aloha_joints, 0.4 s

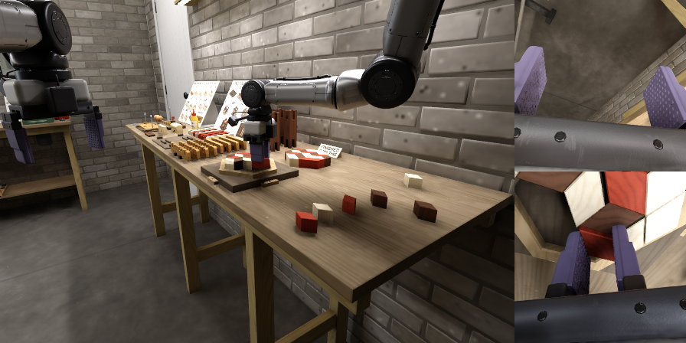R joints 8 19 -4 82 20 -89 -6, 448 -357 61, 0 0 -100, 12 -99 0, 25. L joints 39 19 -54 85 41 -96 48, 517 106 178, 0 0 -100, 0 -100 0, 94. Torso joints 776. Base. Camera 0 294 274, 55 -78 -31, -82 -57 -3
[0.679, 0.334, -0.947, 1.484, 0.723, -1.667, 0.832, 1.00, 0.145, 0.335, -0.077, 1.432, 0.342, -1.557, -0.098, 0.26, 0.776, 0.000, 0.000, 0.000]

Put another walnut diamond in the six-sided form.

[0.679, 0.334, -0.947, 1.484, 0.723, -1.667, 0.832, 1.00, 0.145, 0.335, -0.076, 1.434, 0.341, -1.561, -0.094, 0.40, 0.776, 0.000, 0.000, 0.000]
